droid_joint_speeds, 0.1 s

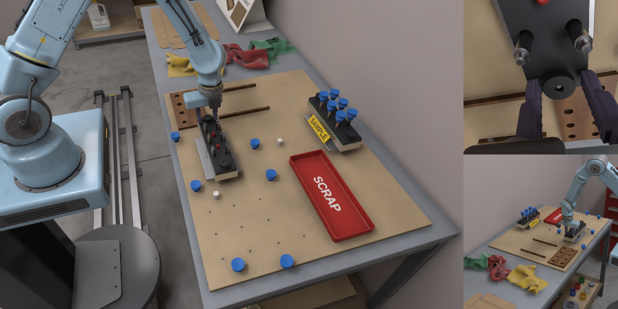R joints -28 42 -22 117 26 31 63, 501 90 92, 0 0 -100, -100 -1 0, 36. Torso joints 530. Base. Camera 368 -617 683, 18 66 -73, 96 -27 -2

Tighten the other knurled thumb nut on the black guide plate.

[0.33, -0.09, 0.53, 0.04, -0.66, -0.21, -1.28, 0.49, 0.000, 0.000, 0.000, 0.00]
